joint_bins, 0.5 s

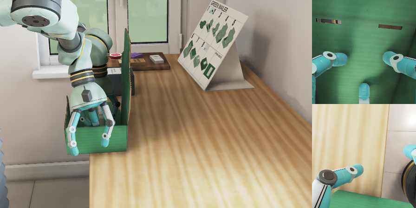R joints 101 21 -128 107 101 -91 -36, 503 -191 837, 22 -37 -90, -84 40 -37, 102, tips 0 -10 147, 63 37 147, -83 45 140. L joints 70 15 -84 87 -144 109 71, 505 32 796, 1 0 -100, 82 57 1, 60, tips 0 40 146, 31 -18 145, -33 -19 145. Torso joints 338. Base. Camera 494 -1341 1355, 12 93 -34, 99 -13 0

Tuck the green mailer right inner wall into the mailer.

128 129 129 128 127 129 128 146 128 128 128 123 125 128 128 128 128 128 128 128 128 128 128 128 127 128 128 128 128 128 128 128 128 128 128 128 128 128
